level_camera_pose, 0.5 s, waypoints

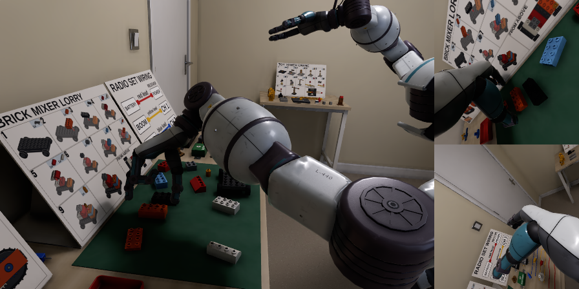R 224 -36 1109, -95 25 -17, -12 22 97, 119, tips 21 -14 152, 30 130 154, 6 130 155. L -143 357 596, -4 89 -46, 100 0 -7, 61, tips 22 -3 153, 22 -113 154, 8 -54 93. Base. Camera 414, 1 35 94, 100 -4 0
R556491527405525483488522597119t500500500i500500500m500500500 L464589399496589454600500493061t500500500i500500500m500500500 B500500500

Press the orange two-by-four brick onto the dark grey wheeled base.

L465595399497589454600500494051t500493500i500508500m501500500
